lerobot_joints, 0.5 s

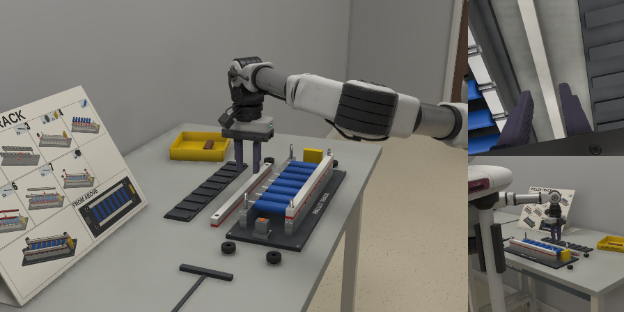R joints -33 105 89 99 75 89 -131, 728 -154 884, -1 0 -100, 91 -42 -1, 30. Torso joints 531. Base. Camera 812 1077 1354, -4 -94 -34, -100 4 -1
{"j1.pos": -33.1, "j2.pos": 104.9, "j3.pos": 88.7, "j4.pos": 98.8, "j5.pos": 74.8, "j6.pos": 89.2, "j7.pos": -131.1, "grip.pos": 27, "t1.pos": 530.9, "forward.pos": 0.0, "left.pos": 0.0, "turn_left.pos": 0.0}

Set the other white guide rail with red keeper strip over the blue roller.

{"j1.pos": -33.1, "j2.pos": 103.9, "j3.pos": 89.9, "j4.pos": 99.5, "j5.pos": 76.1, "j6.pos": 87.9, "j7.pos": -131.5, "grip.pos": 27, "t1.pos": 530.8, "forward.pos": -0.1, "left.pos": 0.0, "turn_left.pos": 0.0}
